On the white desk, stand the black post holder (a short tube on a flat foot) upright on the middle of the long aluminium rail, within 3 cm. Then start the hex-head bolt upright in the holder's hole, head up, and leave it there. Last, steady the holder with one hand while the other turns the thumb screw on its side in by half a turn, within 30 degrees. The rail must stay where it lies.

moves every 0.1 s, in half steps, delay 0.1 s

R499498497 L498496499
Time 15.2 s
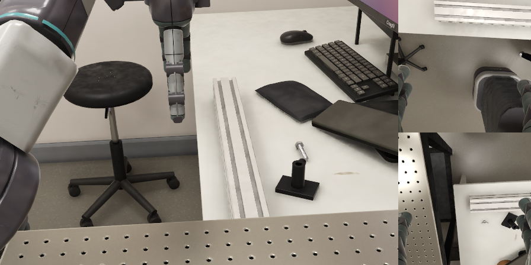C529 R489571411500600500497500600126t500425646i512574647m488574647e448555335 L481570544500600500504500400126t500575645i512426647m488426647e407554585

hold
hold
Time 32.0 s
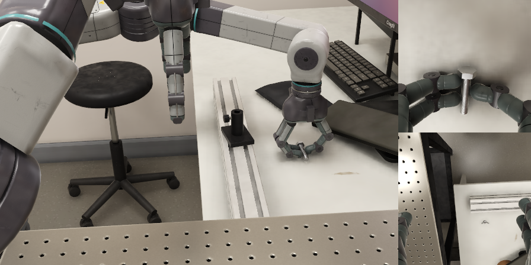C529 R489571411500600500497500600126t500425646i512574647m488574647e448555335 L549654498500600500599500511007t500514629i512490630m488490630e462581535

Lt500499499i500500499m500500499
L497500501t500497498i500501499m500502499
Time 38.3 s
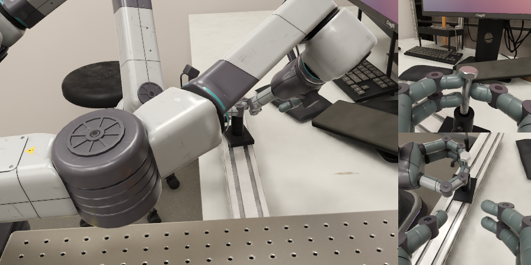C529 R527608468466570562588500548040t500470645i512528646m488528646e469577374 L515616494585509552552500415005t500514630i512492630m488491630e450542528

R493496502
hold
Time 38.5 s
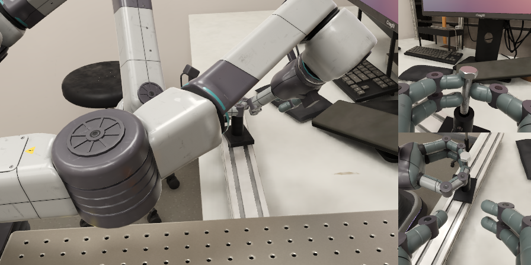C529 R526608468465570562588500548040t500470645i512528646m488528646e469577374 L516616494585509552552500415005t500514630i512492630m488491630e451542527

hold
Lt500494497i500504498m500504499
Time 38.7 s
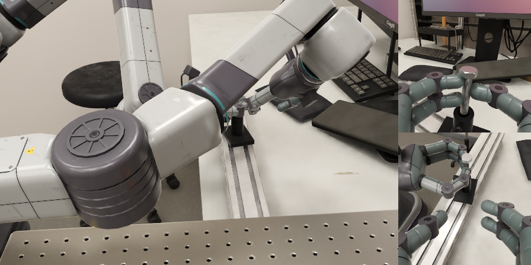C529 R526608468465570562588500548040t500470645i512528646m488528646e469577374 L516616494585509552552500415005t500514630i512492630m488491630e451542527

hold
L498498499
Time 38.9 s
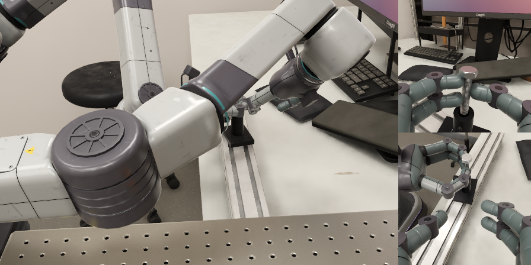C529 R526608468465570562588500548040t500470645i512528646m488528646e469577374 L516616494585509552552500415005t500514630i512492630m488491630e451542527

L496498499
L496500499
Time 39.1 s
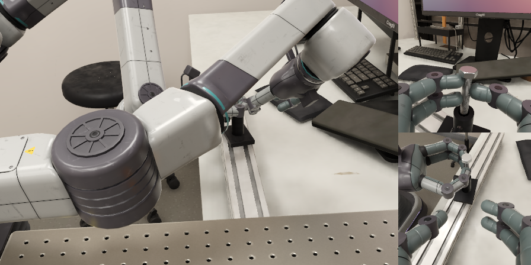C529 R526608468465570562588500548040t500470645i512528646m488528646e469577374 L516616494585509552552500415005t500513630i512491630m488491630e451542527

L498502499
L498504499
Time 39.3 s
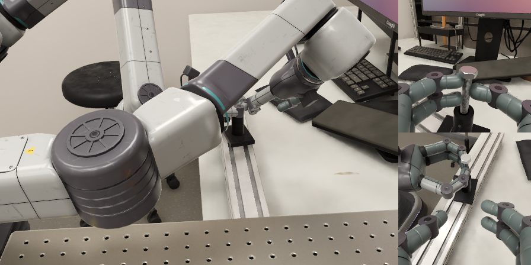C529 R526608468465570562588500548040t500470645i512528646m488528646e469577374 L515617494585509552552500415005t500513630i512491630m488491630e451542527

L498504499
L498504499
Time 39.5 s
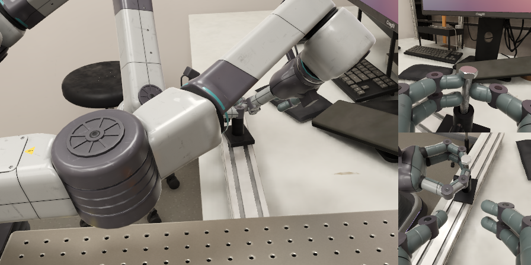C529 R526608468465570562588500548040t500470645i512528646m488528646e469577374 L516617494585509552552500415005t500513630i512491630m488491630e451543527

L498504499
hold
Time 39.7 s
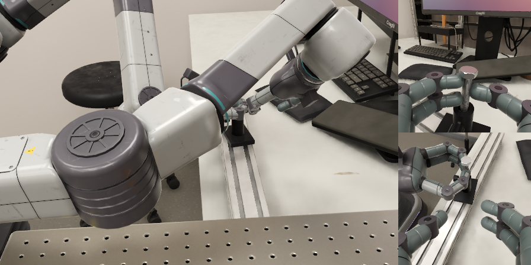C529 R526608468465570562588500548040t500470645i512528646m488528646e469577374 L516618494585509552552500415005t500513630i512491630m488491630e452543527

L497500501
hold
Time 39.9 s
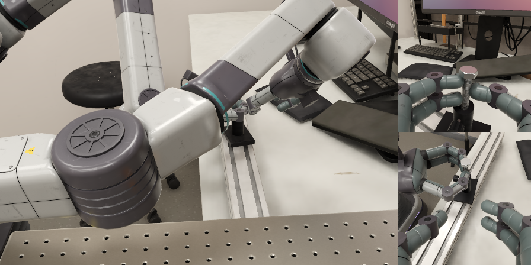C529 R526608468465570562588500548040t500470645i512528646m488528646e469577374 L515618494585509552552500415005t500513630i512491630m488491630e452544527

hold
hold
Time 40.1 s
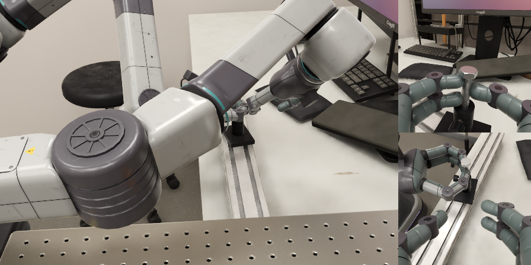C529 R526608468465570562588500548040t500470645i512528646m488528646e469577374 L515618494585509552552500415005t500513630i512491630m488491630e452544527

Lt500498501i500500502m500501502
Lt500512512i500483514m500484514
Lt500536518i500461520m500458519
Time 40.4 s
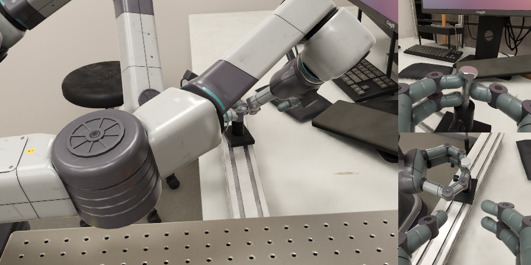C529 R526608468465570562588500548040t500470645i512528646m488528646e469577374 L515618494585509552552500415006t500514631i512490632m488490632e452544527

Lt500555514i500446515m500446515
Lt500547506i500449504m500450504
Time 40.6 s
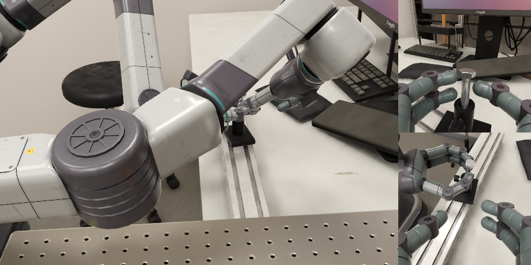C529 R526608468465570562588500548040t500470645i512528646m488528646e469577374 L515618494585509552552500415048t500533645i512468647m488467647e452544527

Lm500469497
Lt500512498i500484496
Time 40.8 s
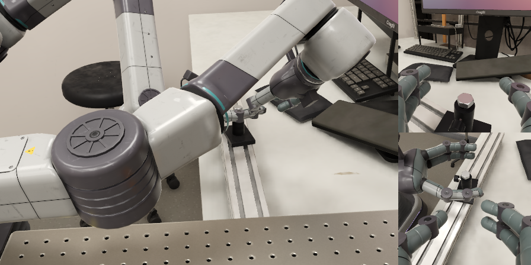C529 R526608468465570562588500548040t500470645i512528646m488528646e469577374 L515618494585509552552500415113t500566648i512435650m488435650e452544527

Lt500507498
Li500498499
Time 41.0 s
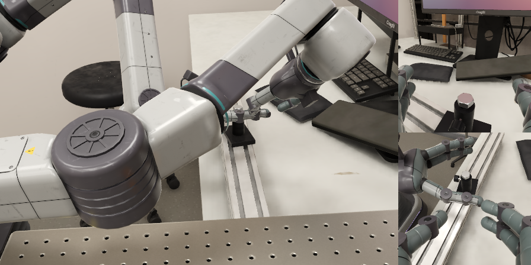C529 R526608468465570562588500548040t500470645i512528646m488528646e469577374 L515618494585509552552500415126t500572647i512427647m488427647e452544527

Lt500501499i500501500m500500499
L495496496t500494500i500507500m500506500
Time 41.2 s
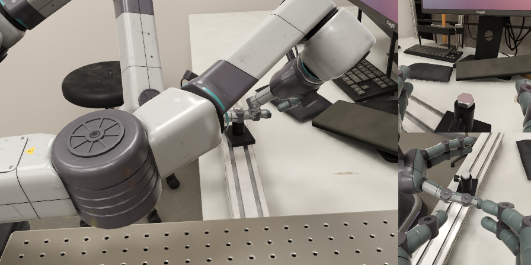C529 R526608468465570562588500548040t500470645i512528646m488528646e469577374 L515618494585509552552500415126t500574646i512426647m488427647e452544527

L487496493t500488500i500512500m500511500
L482496490t500489500i500511500m500511500
